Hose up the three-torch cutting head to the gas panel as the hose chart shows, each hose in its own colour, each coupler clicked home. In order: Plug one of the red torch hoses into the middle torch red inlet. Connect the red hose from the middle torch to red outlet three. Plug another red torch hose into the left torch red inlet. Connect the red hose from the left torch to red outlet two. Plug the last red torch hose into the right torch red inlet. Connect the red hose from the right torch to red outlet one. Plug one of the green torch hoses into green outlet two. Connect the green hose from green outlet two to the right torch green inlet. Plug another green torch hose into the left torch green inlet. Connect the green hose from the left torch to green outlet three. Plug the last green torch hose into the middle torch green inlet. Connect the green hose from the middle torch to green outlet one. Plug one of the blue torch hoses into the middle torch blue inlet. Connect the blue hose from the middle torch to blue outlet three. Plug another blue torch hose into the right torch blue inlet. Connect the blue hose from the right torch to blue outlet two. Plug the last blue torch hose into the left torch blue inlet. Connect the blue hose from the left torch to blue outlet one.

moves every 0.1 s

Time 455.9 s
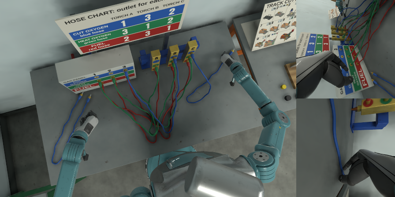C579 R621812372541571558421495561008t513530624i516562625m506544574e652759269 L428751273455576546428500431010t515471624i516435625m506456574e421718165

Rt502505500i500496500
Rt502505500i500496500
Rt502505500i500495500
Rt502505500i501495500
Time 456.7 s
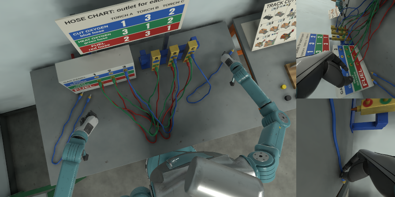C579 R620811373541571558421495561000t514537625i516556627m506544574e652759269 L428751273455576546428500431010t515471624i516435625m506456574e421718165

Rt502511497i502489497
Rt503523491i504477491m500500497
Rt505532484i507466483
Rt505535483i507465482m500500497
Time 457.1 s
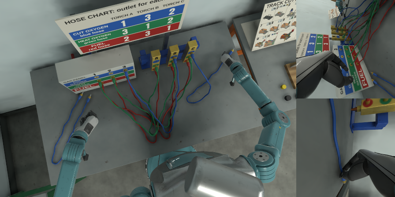C579 R620811373541571558421495561000t514538625i516554626m506544572e652759269 L428751273455576546428500431010t515471624i516435625m506456574e421718165

Rm500500497
Rm500500497
Rm500500497
R501498500m500500497
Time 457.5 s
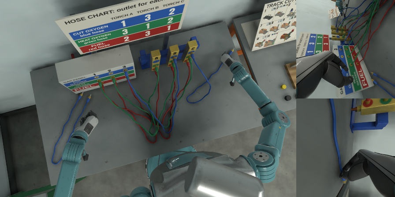C579 R620811373541571558421495561000t514538625i516554626m506544569e652759269 L428751273455576546428500431010t515471624i516435625m506456574e421718165

R501493499m500500497
R498482495500497499500t505532486i506469485m500500497
R492470488500494500500t503524490i504476490m500500497
R487462479499490500500t503519493i503482493m500500497
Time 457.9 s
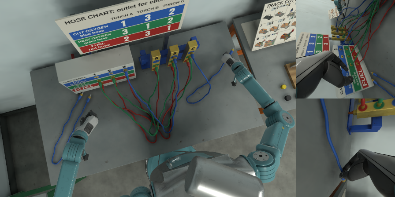C579 R620806371540571559420496559000t514538625i516554626m506544566e656755268 L428751273455577546428500431010t515471624i516435625m506456574e421718165

R484459471499487500500m500501498
R483458468499486500500t503523491i504479491m500501498
R482459468499485500500t504526490i505475489
R482458470499485500500t504529488i505472487
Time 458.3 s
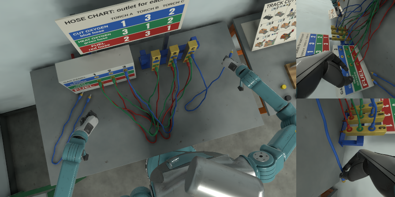C579 R613789359529571564410496544000t514538625i516554626m506545563e667743263 L428751273455576546428500431010t515471624i516435625m506456574e421718165

R481455470499485500500t504531486i506469485
R479455471498485500500t505534484i507467483
R477458472498485500500t505535483i507465482
R474462472499484500500
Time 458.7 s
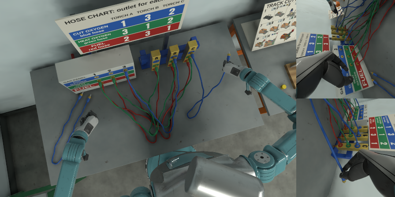C579 R604771347515572568403497524000t514538625i516554626m506545562e672732261 L428751273455576546428500431010t515471624i516435625m506456574e421718165

R471465471499484500500i507466482
R466470471499485500500
R461475472499485500500
R456483476499485500500t505533485i506469484e485506520
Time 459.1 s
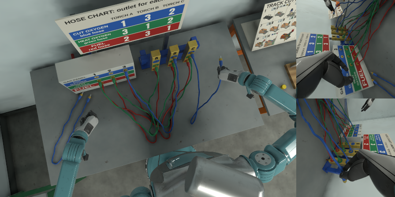C579 R590757335500573569400498502000t514538625i516553626m506545562e671730263 L428751273455576546428500431010t515471624i516435625m506456574e421718165

R452489480499485500500t504530487i505471486
R450495482499485500500t503523491i504478491
R449499484499485500500t503519493i503482493
R449500485499485499500
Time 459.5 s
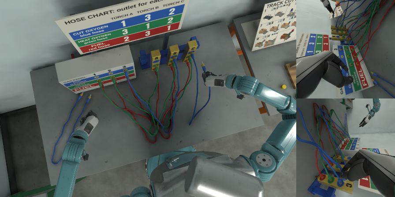C579 R567753326483574566403498477000t514537625i516554626m506545562e661736274 L428751273455576546428500431010t515471624i516435625m506456574e421718165

R449499484499485499500
R449499484499485500500
R448501485500486500500
R449502487500486500500
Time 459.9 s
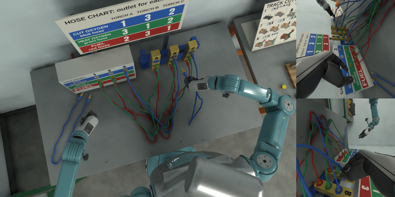C579 R547753320472574561409499459000t514538625i517554626m506545562e644740285 L428751273455576546428500431010t515471624i516435625m506456574e421718165

R451503488500486499500t502521493i503480492
R465501491500489500500t503524491i504477490
R484501495t503527489i504474488
Rt503529487i504470486
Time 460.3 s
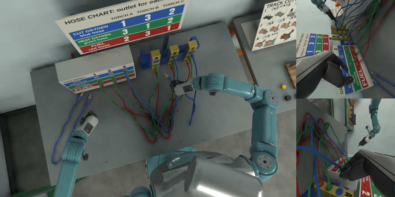C579 R530754315463575555417500444000t515538625i517555627m506545562e631742290 L427751273455577546428500431010t515471624i516435625m506456574e421718165

R501500500t503522492i504478491
Rt502519494i503481493
Rt503519493
B500503500
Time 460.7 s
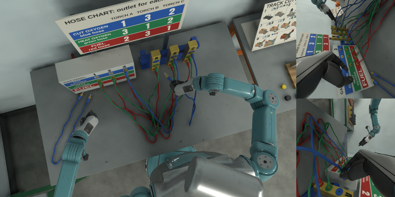C579 R529754315462575555417499444000t514538626i516555626m506545562e631742290 L428751273455577546428500431010t515471624i516435625m506456574e421718165

B500512500
B500524500
R497500499500500499500 B500536500
B500546501
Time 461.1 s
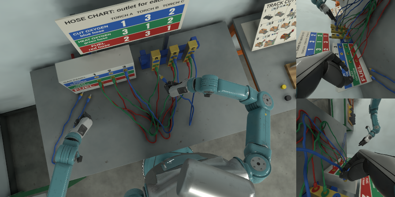C579 R523754313462575555417499444000t514537625i517554626m506545562e622742288 L421750271455576546428499431010t515471624i516435625m506456574e412718162

B500554501
B500559501
B500562500
B500562500
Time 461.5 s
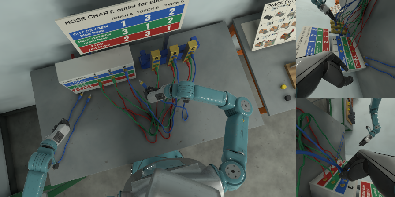C579 R496754305463575555417500444000t514537625i517554626m506545562e597742281 L394751263455576546428500431010t515471624i516435625m506456574e388718155

B500560501
B500556501
B500549501
B500539500
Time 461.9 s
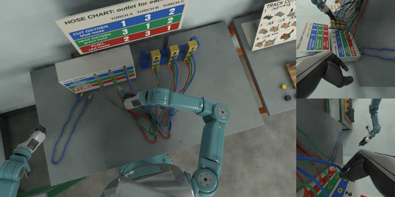C579 R471754298463575555417500444000t514537625i517554626m506545562e573742274 L369751256455577546428500430010t515471624i516435625m506456574e364718148

B500529500
B500517500
hold
hold
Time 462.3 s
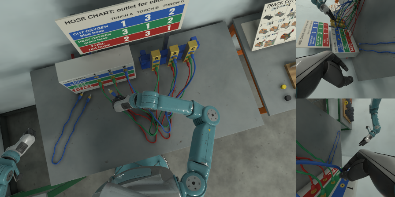C579 R463754296463575555417500444000t514537625i517554626m506545562e565742272 L361751253455577546428500430010t515471624i516435625m506456574e355718145

B500500500
hold
hold
hold
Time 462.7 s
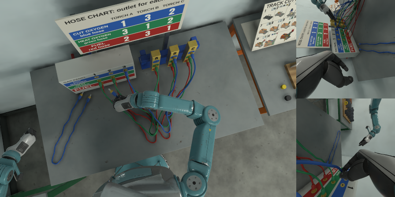C579 R463754296463575555417500444000t514537625i517554626m506545562e565742272 L361751253455577546428500430010t515471624i516435625m506456574e356718145

hold
hold
hold
hold
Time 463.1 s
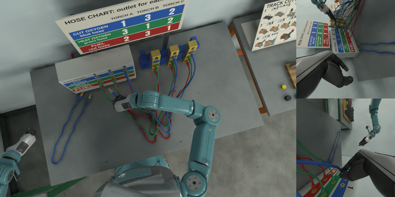C579 R463754296463575555417500444000t514537625i517554626m506545562e565742272 L361751253455576546428500430010t515471624i516435625m506456574e355718145

hold
R494500498500498500500
R489500498500497500500
R492498501500501499500
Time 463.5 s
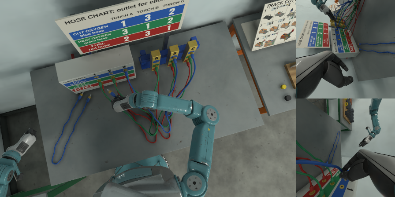C579 R461754295461575554419500442000t514537625i517554626m506545562e563742272 L361751253455576546428500430010t515471624i516435625m506456574e355718145

R498497506499506499500
R499505514498511499500
R496515521498515499500
R493519525497517499500t502521492i503480492
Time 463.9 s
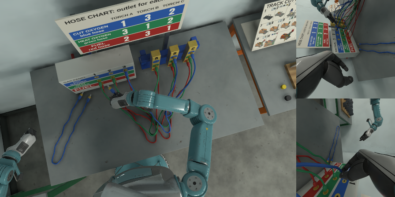C579 R460757301470577557411500454000t514537625i517554626m506545562e560742273 L361751253455576546428500430010t515471624i516435625m506456574e355718145

R492517525497516499500t503524491i504477490
R494513521498512499500t503527489i504474488
R497510517500508500500t504530487i505471486
R500508512500505500500t504528488i505472487
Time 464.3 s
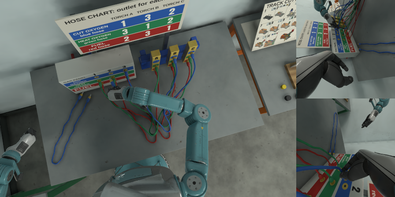C579 R458762309481579559405500470000t514538625i516554626m506545562e555744273 L361751253455576546428500430010t515471624i516435625m506456574e355718145

R502505508t504529487i505471486
R501502503t503523492i504477491
Rt503519494i503481493
R500500500
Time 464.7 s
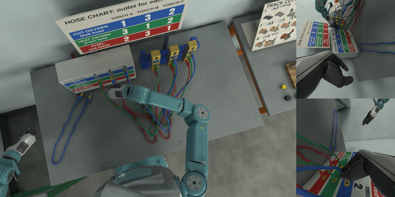C579 R458764312483579559404500473000t514538625i516554626m506545562e555745273 L361751253455576546428500430010t515471624i516435625m506456574e355718145

hold
hold
hold
R497500501501507500500
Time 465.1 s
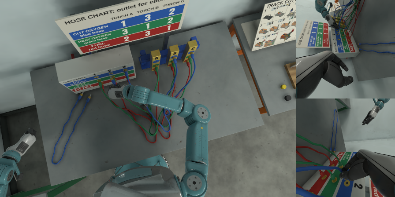C579 R459764312483579559404500472000t514538626i516554626m506545562e555744273 L361751253455576546428500430010t515471624i516435625m506456574e355718145

R493500501501515500500
R492500501501517500500t503521492i504480492
R493498501501515501500t503519493i503481493
R496499501501509501500t503519493
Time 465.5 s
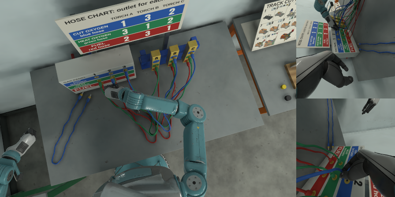C579 R456764313496578562400500493000t514538625i516555626m506545562e549746273 L361751253455576546428500430010t515471624i516435625m506456574e355718145

hold
hold
hold
hold
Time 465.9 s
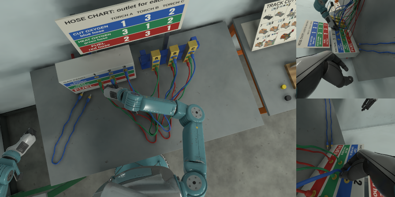C579 R456764313497578563400499496000t516537626i520553626m506545562e549746273 L361751253455576546428500430010t515471624i516435625m506456574e355718145

R500500500500501500500
R501500500
hold
hold
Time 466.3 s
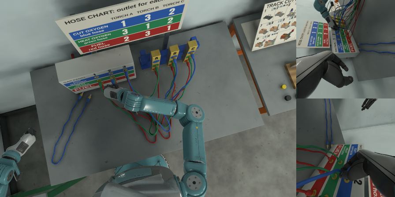C579 R456764313497578563400499497000t516537626i520553626m506545562e549746273 L361751253455576546428500430010t515471624i516435625m506456574e355718145

hold
R502498501
R504495502
R504495503
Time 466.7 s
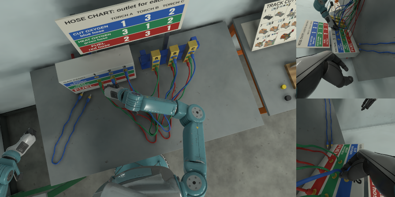C579 R457763313497578563400499497000t516537626i520553626m506545562e549746273 L361751253455576546428500430010t515471624i516435625m506456574e355718145

R502497503
R500498504
R498499505
R498499505
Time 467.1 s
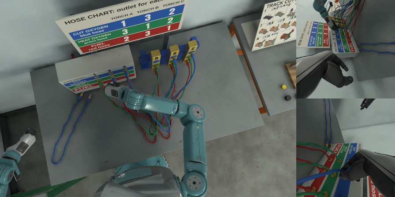C579 R457762315497578563400499497000t516537626i520553626m506545562e549745274 L361751253455576546428500430010t515471624i516435625m506456574e355718145

R499499505
hold
R500500502
Rt501523491i500479491
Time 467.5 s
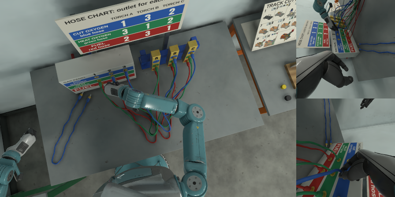C579 R457762316497578563400499497000t516537626i520553626m506545562e549745274 L361751253455576546428500430010t515471624i516435625m506456574e355718145

Rt501526489i501476489
Rt502529488i502473487
Rt503531486i504470485
Rt505534484i506467483
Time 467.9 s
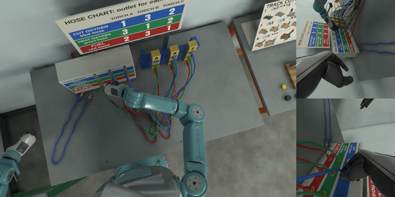C579 R457762316497578563400499497000t514538625i517554626m506545562e549745274 L361751253455576546428500430010t515471624i516435625m506456574e355718145

R498502501502502500500t505535483i507466482
R496504501505506501500
R493507501507509502500
R492507501509511502500i507466482
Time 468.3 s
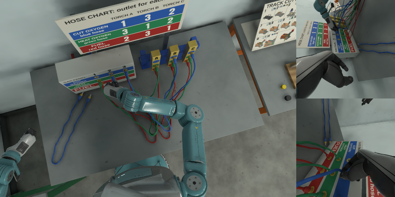C579 R456763316501574567400498504000t514538625i516554626m506545562e547747273 L361751253455576546428500430010t515471624i516435625m506456574e355718145

R493506503508509502500
R495503506
R497500510
R497500514
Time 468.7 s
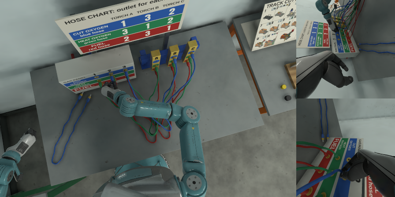C579 R454764317505570572401496511000t514538625i516554626m506545562e544750272 L361750253455576546428500430010t515471624i516435625m506456574e355718145

R497500515
R498501513
R500500508501501500500
R503500500
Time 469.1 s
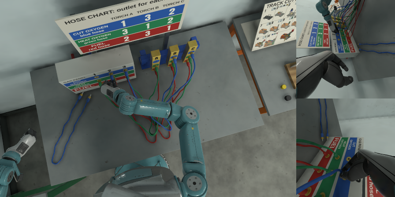C579 R454765318505570571401496511000t514538625i517553626m506545562e543749272 L362750253455576546428500430010t515471624i516435625m506456574e355718145

R504499496
R503500498
hold
hold
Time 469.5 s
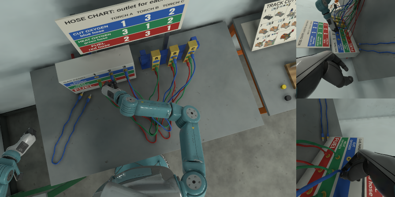C579 R455764317505569572401496512000t514538625i517554626m506545562e544750272 L361751253455576546428500430010t515471624i516435625m506456574e355718145

hold
R500500499
R500501497
hold
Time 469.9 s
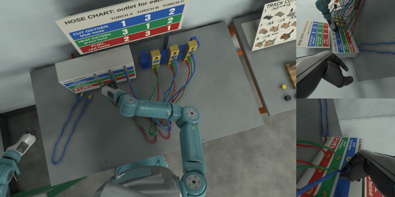C579 R455765317506569572401496512000t513538625i516554626m506545562e544750272 L361751253455577546428500430010t515471624i516435625m506456574e355718145

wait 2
R500500499t505531486i506469485m500500501
R500500500t503516493i502486494m500499505
Rt502498498i500504498m500501508
Rt502492499i499513500m500499510
